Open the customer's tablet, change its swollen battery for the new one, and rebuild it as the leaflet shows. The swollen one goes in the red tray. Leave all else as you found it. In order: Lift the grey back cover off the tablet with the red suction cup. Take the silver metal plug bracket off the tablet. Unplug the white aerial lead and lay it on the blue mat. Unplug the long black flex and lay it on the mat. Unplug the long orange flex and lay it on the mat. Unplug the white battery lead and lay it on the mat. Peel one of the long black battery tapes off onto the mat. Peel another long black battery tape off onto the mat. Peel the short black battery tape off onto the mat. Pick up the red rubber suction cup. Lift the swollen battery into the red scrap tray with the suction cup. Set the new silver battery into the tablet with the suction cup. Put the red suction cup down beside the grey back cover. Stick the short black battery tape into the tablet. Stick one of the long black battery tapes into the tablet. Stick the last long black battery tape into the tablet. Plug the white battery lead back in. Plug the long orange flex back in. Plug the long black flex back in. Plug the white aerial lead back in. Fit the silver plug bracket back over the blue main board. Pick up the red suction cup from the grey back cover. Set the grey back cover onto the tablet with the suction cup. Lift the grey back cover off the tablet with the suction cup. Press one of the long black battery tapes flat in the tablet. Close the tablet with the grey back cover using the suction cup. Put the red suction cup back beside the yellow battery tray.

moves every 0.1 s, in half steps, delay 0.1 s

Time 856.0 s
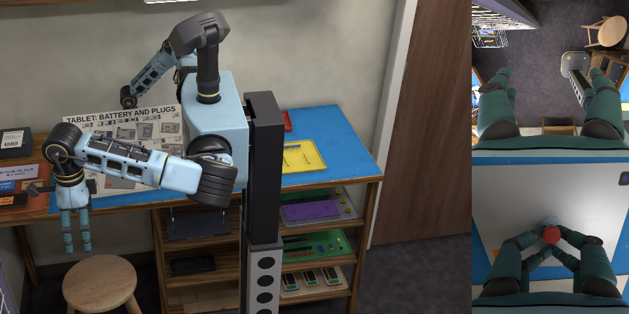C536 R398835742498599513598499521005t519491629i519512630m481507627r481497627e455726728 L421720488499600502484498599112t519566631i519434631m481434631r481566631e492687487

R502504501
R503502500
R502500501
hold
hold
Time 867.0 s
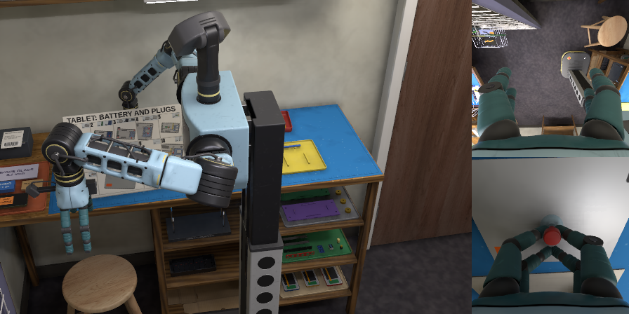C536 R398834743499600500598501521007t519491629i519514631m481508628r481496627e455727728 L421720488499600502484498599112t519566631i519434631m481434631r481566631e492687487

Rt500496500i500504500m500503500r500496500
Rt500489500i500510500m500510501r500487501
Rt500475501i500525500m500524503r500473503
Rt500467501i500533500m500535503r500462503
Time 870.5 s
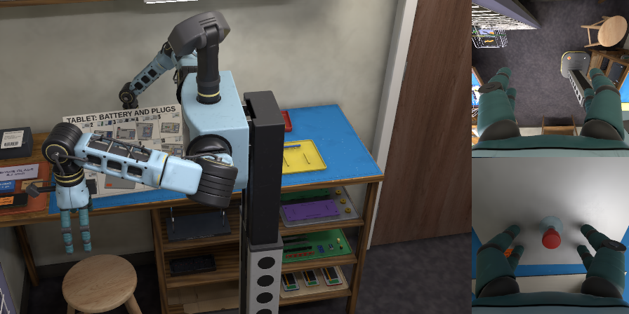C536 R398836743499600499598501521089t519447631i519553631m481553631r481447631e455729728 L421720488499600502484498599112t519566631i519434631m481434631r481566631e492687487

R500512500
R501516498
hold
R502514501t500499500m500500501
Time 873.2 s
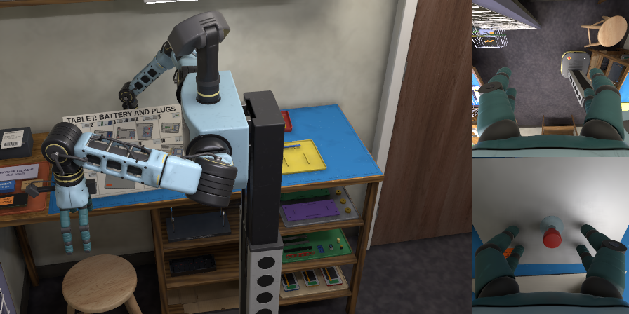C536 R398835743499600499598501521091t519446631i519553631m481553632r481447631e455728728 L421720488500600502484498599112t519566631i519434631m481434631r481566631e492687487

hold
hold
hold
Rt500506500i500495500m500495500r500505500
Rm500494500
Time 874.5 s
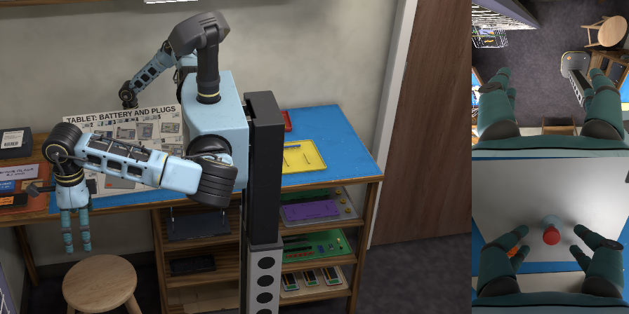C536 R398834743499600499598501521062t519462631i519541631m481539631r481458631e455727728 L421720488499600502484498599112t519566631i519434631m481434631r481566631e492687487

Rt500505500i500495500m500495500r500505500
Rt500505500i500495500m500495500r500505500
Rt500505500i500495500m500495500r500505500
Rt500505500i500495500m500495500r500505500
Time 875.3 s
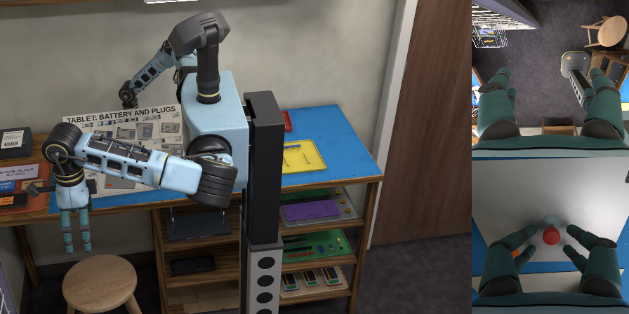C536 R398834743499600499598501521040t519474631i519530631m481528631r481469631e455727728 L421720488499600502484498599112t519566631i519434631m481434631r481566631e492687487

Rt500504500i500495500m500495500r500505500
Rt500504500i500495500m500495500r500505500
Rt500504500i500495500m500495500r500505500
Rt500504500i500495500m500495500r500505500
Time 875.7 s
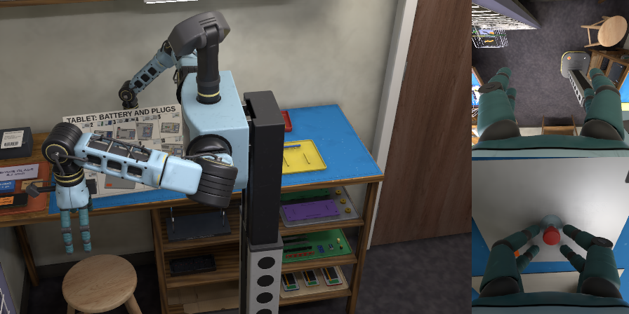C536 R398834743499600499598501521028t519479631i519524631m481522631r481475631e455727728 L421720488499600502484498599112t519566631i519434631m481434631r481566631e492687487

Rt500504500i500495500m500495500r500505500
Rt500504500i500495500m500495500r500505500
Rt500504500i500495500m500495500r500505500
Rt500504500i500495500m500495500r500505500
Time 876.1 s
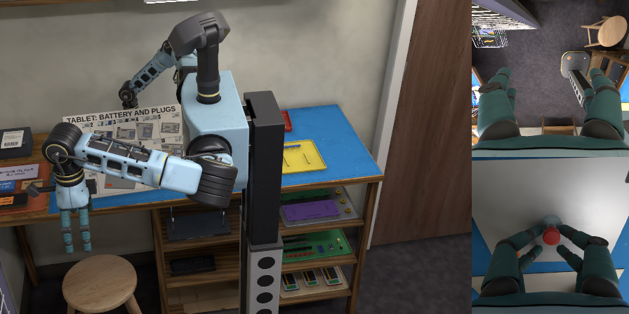C536 R398834743499600499598501521019t519483631i519519631m481517631r481480631e455727728 L421720488499600502484498599112t519566631i519434631m481434631r481566631e492687487

Rt500504500i500495500m500495500r500505500
Rt500504500i500495500m500495500r500505500
Rt500504500i500495500m500495500r500505500
Rt500504500i500500499m500495500r500505500
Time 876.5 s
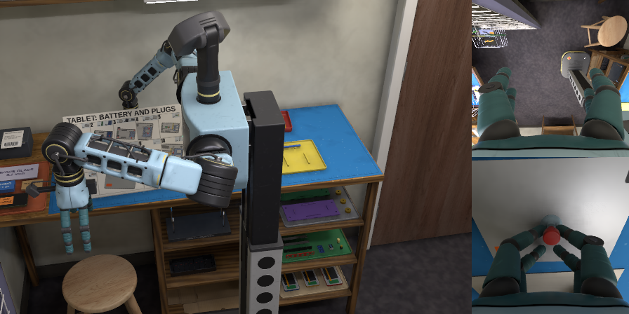C536 R398834743499600499598501521009t519488631i519514631m481510631r481487631e455727728 L421720488499600502484498599112t519566631i519434631m481434631r481566631e492687487

Rt500499500i500501500m500495500r500505500
Rm500495500r500505500
Rr500505500
Rt500501500i500498500m500499500r500501500
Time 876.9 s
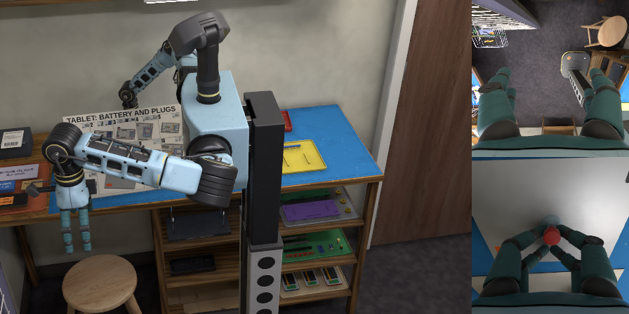C536 R398834743499600499598501521011t519488631i519516631m481506631r481491631e455727728 L421720488500600502484498599112t519566631i519434631m481434631r481566631e492687487

Rt500510496i500484493m500486492r500515492
Rt500519490i500470484m500473482r500527482
Rt500524486i500464476m500466473r500535474
hold
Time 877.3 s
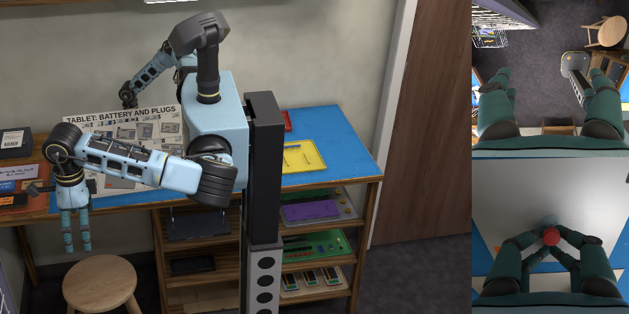C536 R398834743499600499598501521005t519491630i519512630m481504630r481494630e455727728 L421720488500600502484498599112t519566631i519434631m481434631r481566631e492687487

Rr500533475
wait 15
R501500498
R501502498
R501504498
R503506500
R503506500
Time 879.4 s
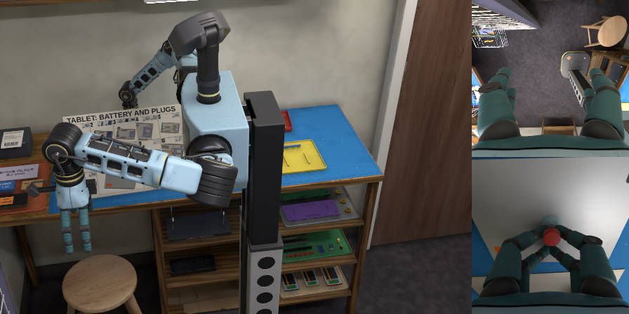C536 R398834743499600500598501521005t519491629i519512630m481504630r481494630e455727728 L421720488499600502484498599112t519566631i519434631m481434631r481566631e492687487

R503506500
R503506500499500502500
R504504501498500506500
R504504501497500510500
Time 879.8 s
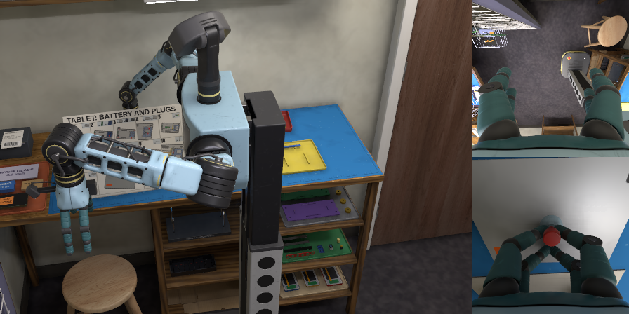C536 R398835743498600500598502521005t519491629i519512630m481504630r481494630e455727728 L421720487499600502484498599112t519566631i519434631m481434631r481566631e492687487

R504504501496500512500
R507504500495500514500
R507504500495500514500
R507504500497500513500
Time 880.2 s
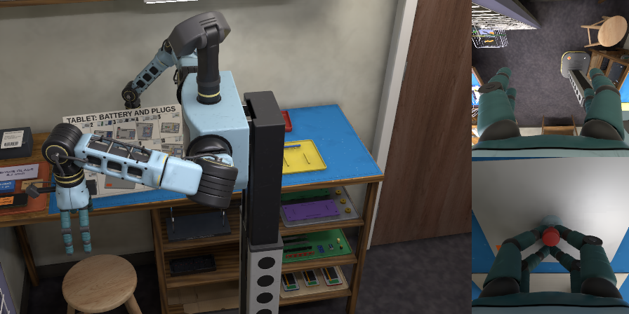C536 R398834743491600498597509521005t519491629i519512630m481504630r481494630e455724728 L421720487499600502484498599112t519566631i519434631m481434631r481566631e492687487

R507504500497500513500
R507504500497500513500
R507504500495500514500
R507506500495500514500
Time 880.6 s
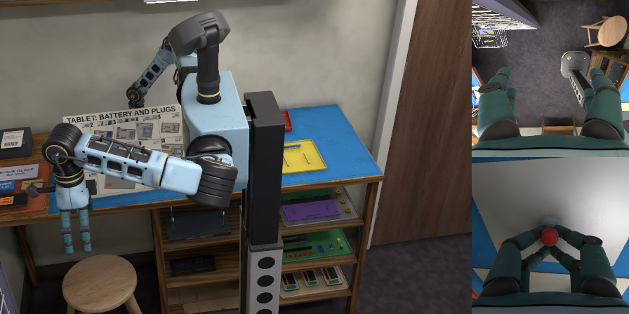C536 R399834743484599497596516522005t519490630i519511630m481504630r481494630e456721728 L421720487499600502484498599112t519566631i519434631m481434631r481566631e492687487

R507506500496500515500i500467479
R507504500497500513500
R507504500497500513500
R507506500496500512500
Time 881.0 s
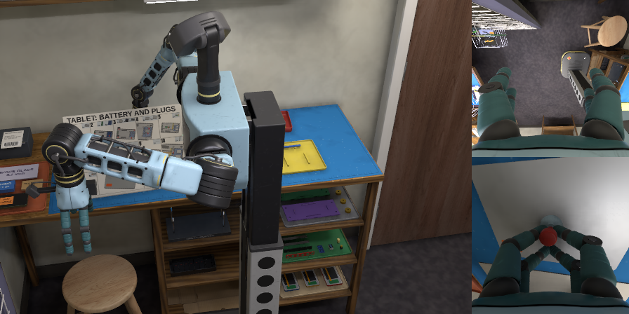C536 R399833743476597496594524522005t519489630i519511629m481504630r481494630e456719728 L421720487499600502484498599112t519566631i519434631m481434631r481566631e492687487

R507506500495500514500
R507506500496500515500
R507506500496502515500
R507506500497502513500i500469481
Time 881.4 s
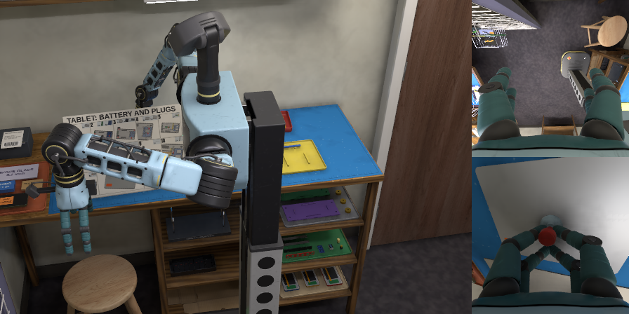C536 R400833743470595494593531522005t519489630i519510629m481504630r481494630e458719729 L421720487499600502484498599112t519566631i519434631m481434631r481566631e492687487

R507504500496500512500
R507506500496500512500
R507506500495500514500
R507506500496500515500
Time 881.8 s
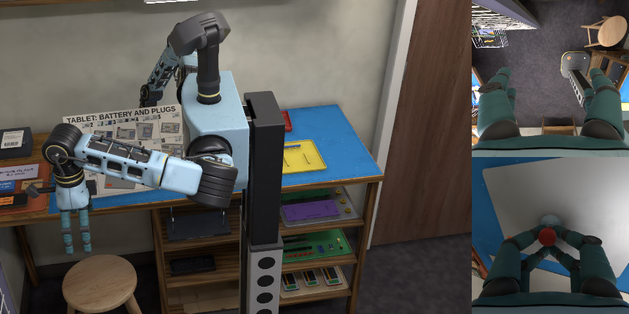C536 R401833743463593493590538521005t519489630i519510629m481504630r481494630e460719729 L421720487499600502484498599112t519566631i519434631m481434631r481566631e492687487

R507506500496500515500
hold
R504504501t500526485i500471482
R503504500498500503500
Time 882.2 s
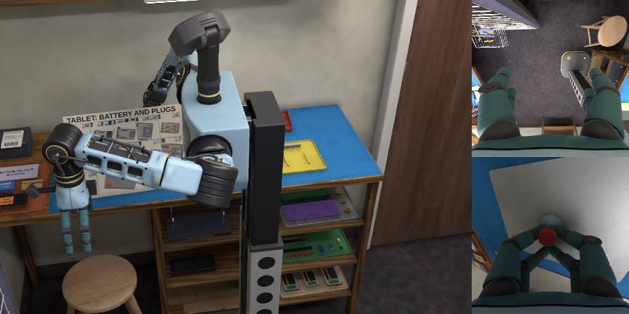C536 R401832743456590493587544521005t519488630i519510629m481504630r481494630e463720729 L421720487499600502484498599112t519566631i519434631m481434631r481566631e492687487

R503506500
hold
hold
hold
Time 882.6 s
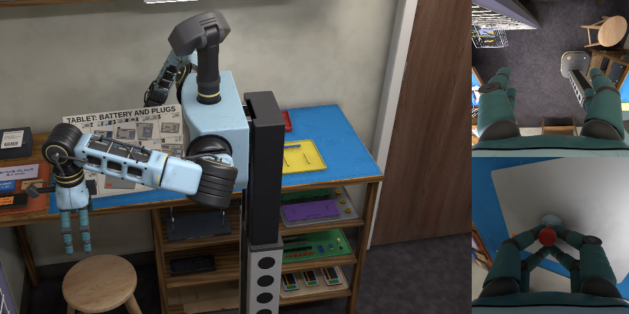C536 R401832743455589492587545521005t519489630i519510629m481504630r481494630e463720729 L421720487499600502484498599112t519566631i519434631m481434631r481566631e492687487

hold
R502502501
R503504500
hold
R503502500
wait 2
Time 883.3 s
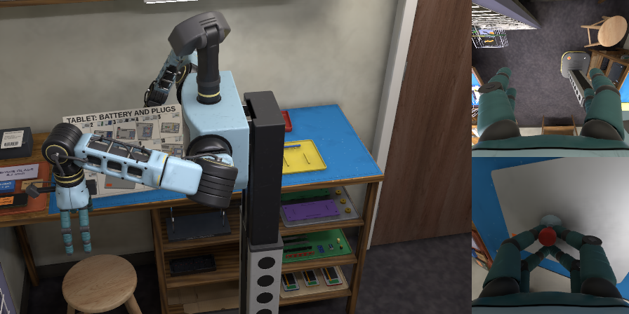C536 R401832743455589492587545521005t519489630i519510629m481504630r481494630e463720729 L421720488499600502484498599112t519566631i519434631m481434631r481566631e492687487

hold
hold
Rt499526484i501471483
hold
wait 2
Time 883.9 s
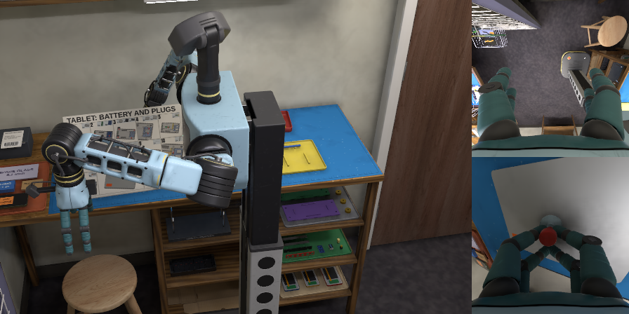C536 R401832743455589492587545521005t518489630i519510629m481504630r481494630e463719729 L421720487499600502484498599112t519566631i519434631m481434631r481566631e492687487

hold
R502502501
hold
hold
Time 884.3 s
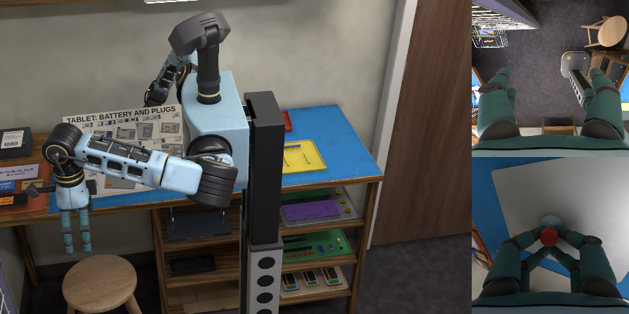C536 R401832743455589492587545521005t518490630i519511630m481504630r481494630e463719729 L421720487499600502484498599112t519566631i519434631m481434631r481566631e492687487

R501502498
hold
hold
hold
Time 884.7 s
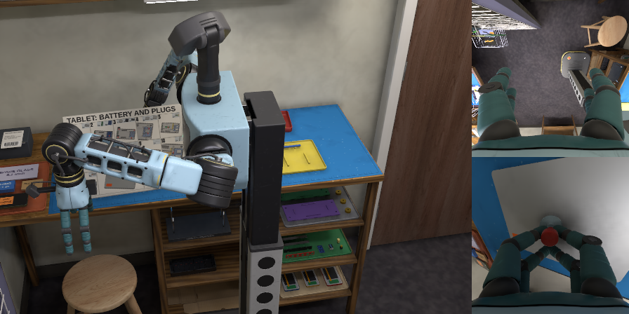C536 R401832743455589492587545521005t518490629i519511630m481504630r481494630e463719729 L421720488499600502484498599112t519566631i519434631m481434631r481566631e492687487

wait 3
R502500501
hold
hold
Ri500468481
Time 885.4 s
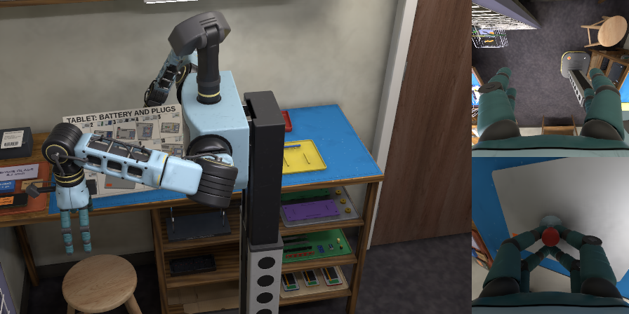C536 R402832743455589492587545521005t518490629i519512630m481504630r481494630e463719729 L421720488499600502484498599112t519566631i519434631m481434631r481566631e492687487

R501500498
hold
hold
hold
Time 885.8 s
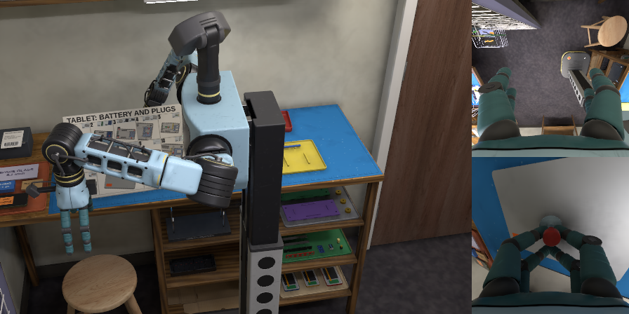C536 R402831743455589492587545521005t518491629i519512630m481504630r481494630e464719729 L421720488499600502484498599112t519566631i519434631m481434631r481566631e492687487

hold
Rt501524486i499467480
hold
hold
hold
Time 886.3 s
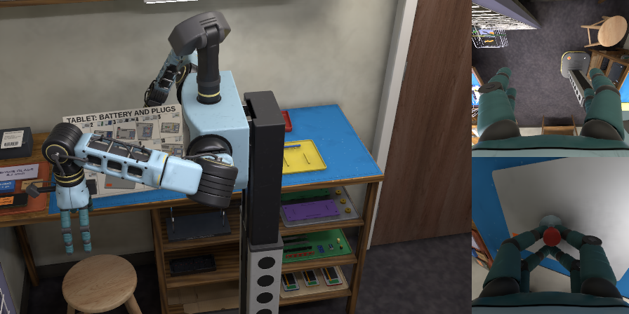C536 R402831743455589492587545521005t519491629i519512631m481504630r481494630e464719729 L421720488499600502484498599112t519566631i519434631m481434631r481566631e492687487

R500500500
hold
hold
Ri499467479
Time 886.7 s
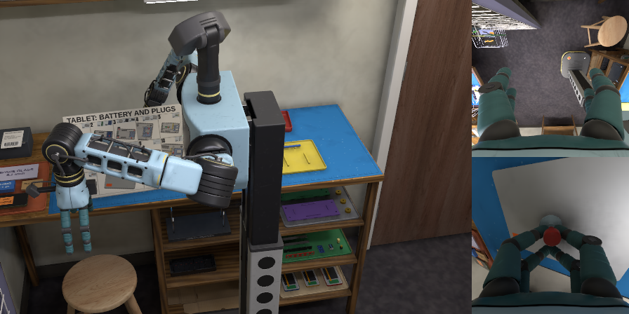C536 R402831743456589492587545521005t519491629i519512631m481504630r481494630e464719729 L421720488499600502484498599112t519566631i519434631m481434631r481566631e492687487

hold
hold
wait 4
R500498500
Rt500523487i499466478
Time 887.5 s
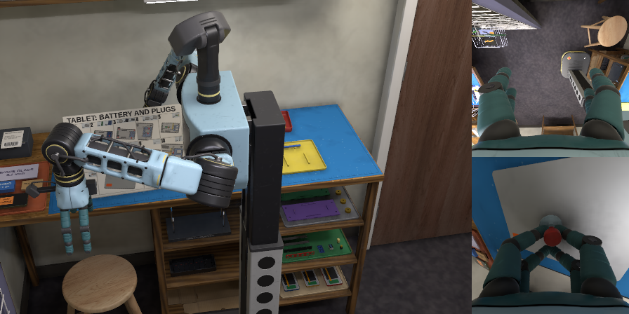C536 R402831743456589492587545521005t519491629i519512631m481504630r481494630e464719729 L421720488499600502484498599112t519566631i519434631m481434631r481566631e492687487

R500496500
hold
R501496498
hold
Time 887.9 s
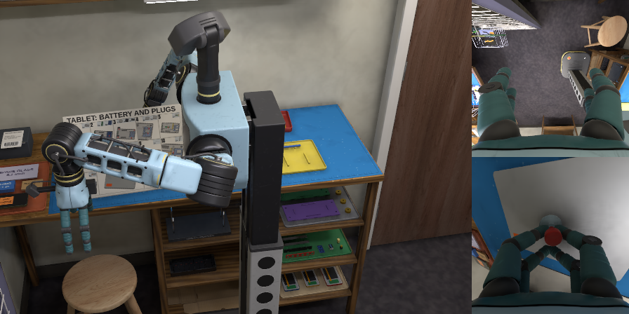C536 R401831743455589492587545520005t519491629i519512631m481504630r481494630e464719729 L421720488500600502484498599112t519566631i519434631m481434631r481566631e492687487

hold
R503496500
hold
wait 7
R501500498t499522488i500465477
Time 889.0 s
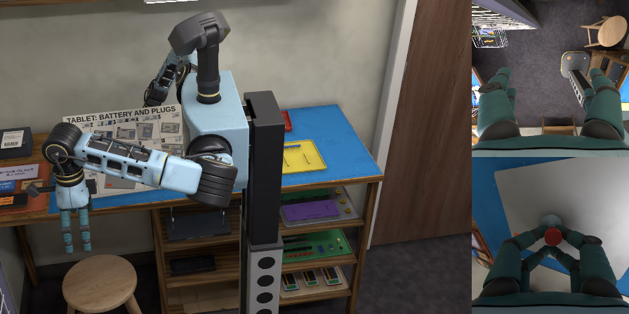C536 R401831743455589492587545520005t519492629i519512631m481504630r481494630e464718729 L421720488500600502484498599112t519566631i519434631m481434631r481566631e492687487

hold
hold
R503500500
hold
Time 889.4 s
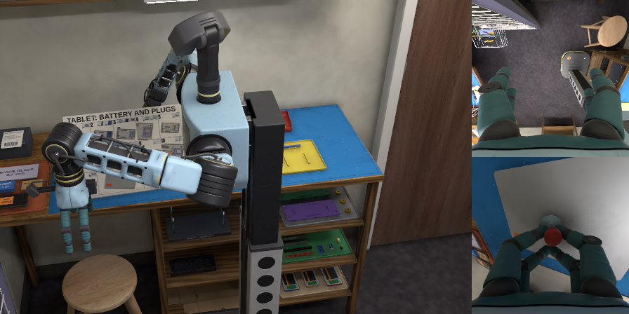C536 R401831743455589492587545520005t518491629i519512631m481504630r481494630e464718729 L421720488500600502484498599112t519566631i519434631m481434631r481566631e492687487

R503500500
R503500500
hold
R501500498
R501500498
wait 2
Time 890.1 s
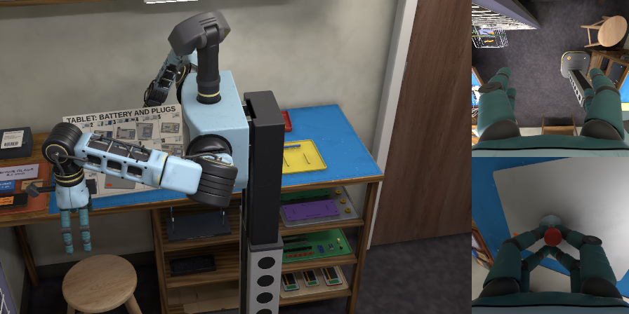C536 R401831743455589492587545520005t518491629i519512631m481504630r481494630e464719729 L421720488499600502484498599112t519566631i519434631m481434631r481566631e492687487

hold
R503500500
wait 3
Rt501522488i499465476
hold
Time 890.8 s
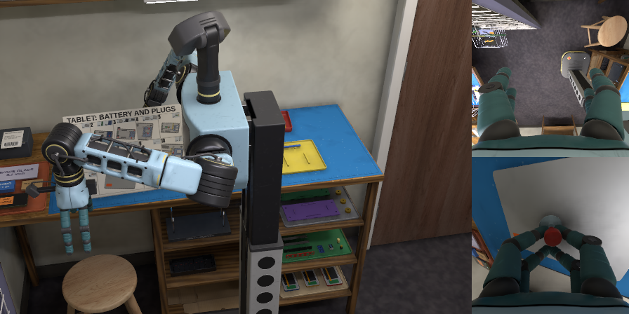C536 R401831743455589492587545520005t518491629i519512631m481504630r481494630e464719729 L421720488499600502484498599112t519566631i519434631m481434631r481566631e492687487

hold
hold
hold
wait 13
Rt499521488i500465475
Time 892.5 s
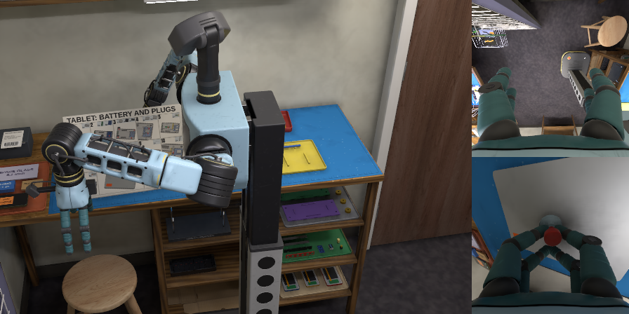C536 R401831743455589492587545520005t519491629i519512631m481504630r481494630e464719729 L421720488499600502484498599112t519566631i519434631m481434631r481566631e492687487

hold
hold
hold
hold
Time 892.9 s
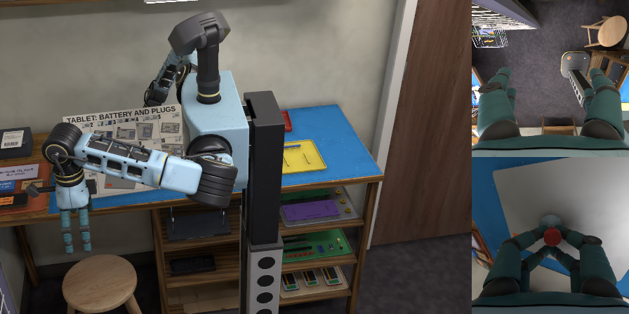C536 R401831743455589492587545520005t518491629i519512631m481504630r481494630e464719729 L421720488499600502484498599112t519566631i519434631m481434631r481566631e492687487

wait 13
R503498500
hold
hold
hold
hold
hold
Rt500521489i499464475
hold
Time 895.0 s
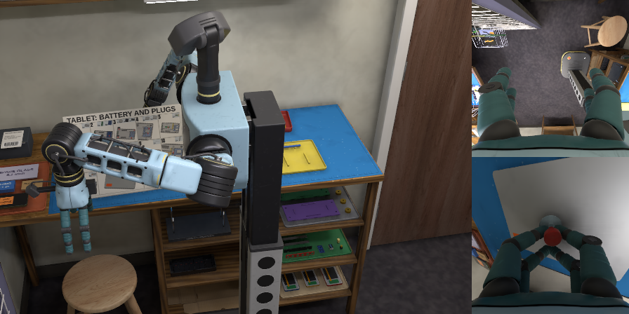C536 R401831743455589492587545520005t518491629i519512631m481504630r481494630e464719729 L421720488499600502484498599112t519566631i519434631m481434631r481566631e492687487

hold
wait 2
R501500498
hold
R501502498
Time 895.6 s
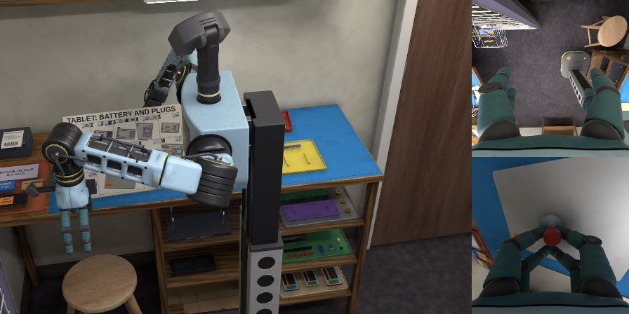C536 R401831743455589492587545520005t518491629i519512631m481504630r481494630e464719729 L421720488499600502484498599112t519566631i519434631m481434631r481566631e492687487

R503502500
hold
R503502500
hold
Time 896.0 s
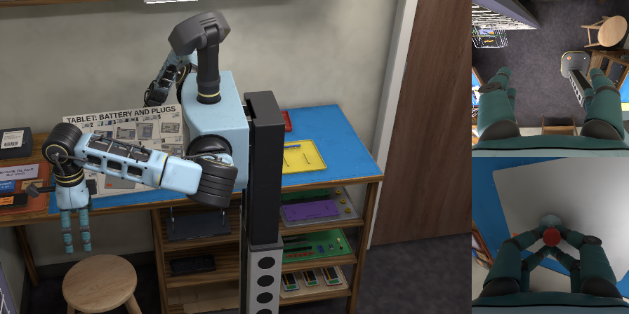C536 R401831743455589492587545520005t518491629i519512630m481504630r481494630e464719729 L421720488499600502484498599112t519566631i519434631m481434631r481566631e492687487

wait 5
Ri499465475
hold
hold
R500500500501500496500
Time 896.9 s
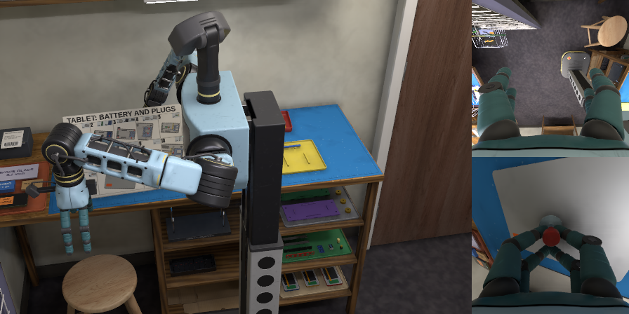C536 R401831743455589492587545520005t518490630i519511630m481504630r481494630e464719729 L421720488499600502484498599112t519566631i519434631m481434631r481566631e492687487

R498502499501502488500i499465475
R496502499503502482500i499465475
R496502499503500480500i499465475
R494502498504500478500i499465475
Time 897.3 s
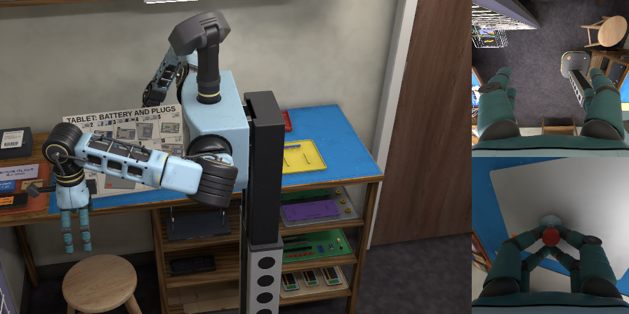C536 R401832743463592493590538520005t518490630i519511630m481504630r481494630e460718729 L421720488499600502484498599112t519566631i519434631m481434631r481566631e492687487

R496500499503500477500i499465475
R496500499503502477500i499465475
R496500499504502478500i499466476
R496502499504500478500i499466476
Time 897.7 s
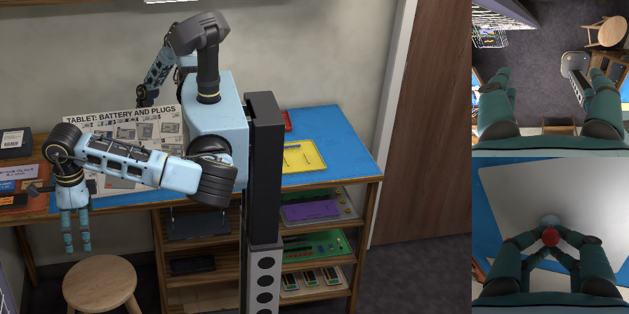C536 R400833743473596494594527521005t518490630i519511630m481504630r481494630e455718728 L421720488499600502484498599112t519566631i519434631m481434631r481566631e492687487

R496502499504500478500i498466476
R496502499504500478500i498466476
R496504499504500478500i498466476
R496504499504500478500i498466476
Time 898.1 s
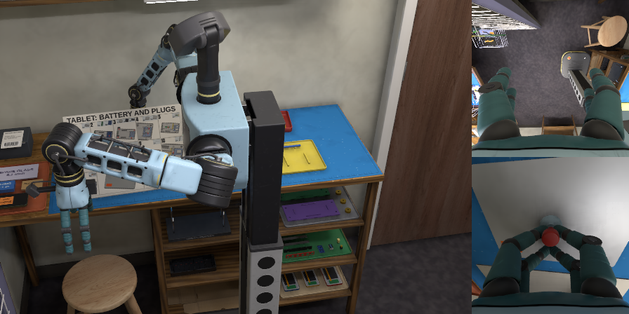C536 R399834743486599497597514521005t518490630i519511630m481504630r481494630e454721728 L421720488499600502484498599112t519566631i519434631m481434631r481566631e492687487

R496504499504500478500i498466476
R496502499503502482500i498466476
Ri498466476
Ri498466476
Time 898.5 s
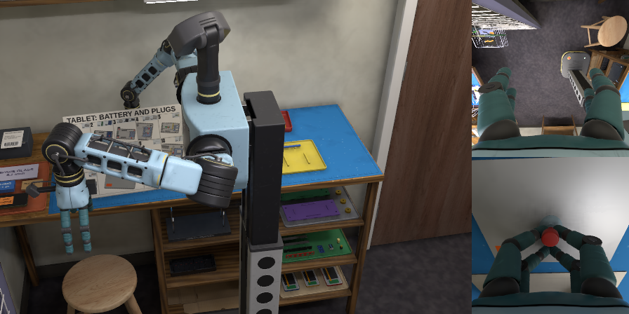C536 R398835743498600499598502521005t518490630i519511630m481504630r481494630e454727728 L421720488499600502484498599112t519566631i519434631m481434631r481566631e492687487

R501500498501500498500i498466476
Ri498466476
Ri498466476
Ri498466476
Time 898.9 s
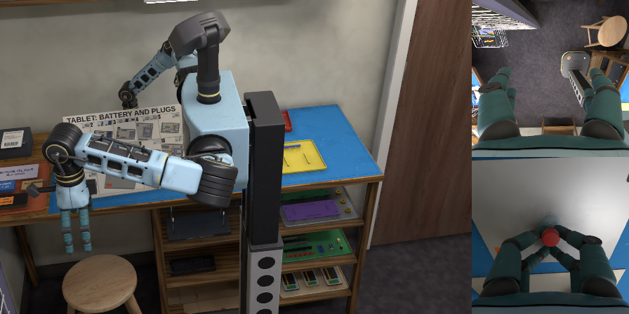C536 R398835743499600499598501521005t518490630i519511630m481504630r481494630e454728728 L421720488499600502484498599112t519566631i519434631m481434631r481566631e492687487

Ri498466476
Ri498466476
R503502500i498466476
Ri498466476
R503504500i498466476
Ri498466476
Ri498466476
Ri498466476
R503506500i498466476
Ri498466476
Ri498466476
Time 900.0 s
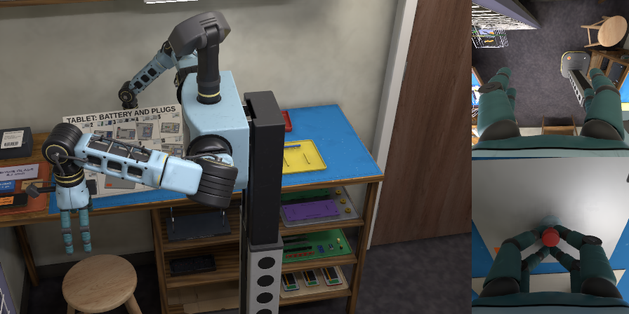C536 R398835743499600500598501521005t519490630i519511630m481504630r481494630e455728728 L421720487499600502484498599112t519566631i519434631m481434631r481566631e492687487

Rt501522488i498466477
Ri498466477
Ri498466477
R502504501i498466477
Ri498466476
Ri498466477
Ri498466477
R502500501i498466477
Ri498466477
R501498498i498466477
R501496498i498466477
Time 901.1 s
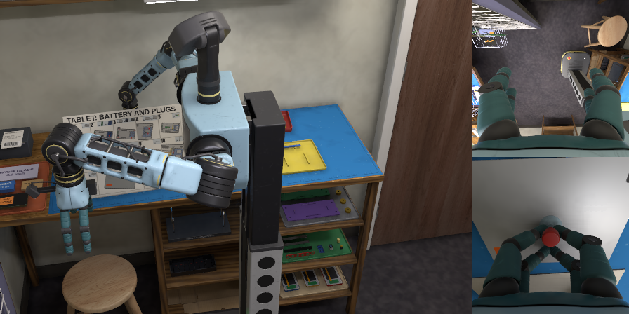C536 R398835743499600500598501521005t519490630i519511630m481504630r481494630e455728728 L421720488499600502484498599112t519566631i519434631m481434631r481566631e492687487

R501494498i498466476
R503492500i498466476
R503490500t499523487i498466476
R503488500i498466477
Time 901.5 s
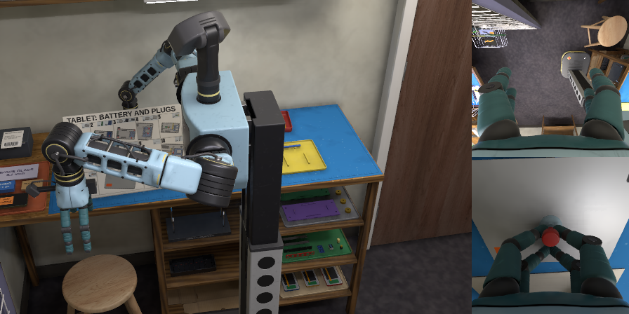C536 R398834743499600499598501521005t519490630i519511630m481504630r481494630e454727728 L421720488500600502484498599112t519566631i519434631m481434631r481566631e492687487

R501490498i498466477
R501490498i498466477
R501490498i498466477
R503490500i498466477
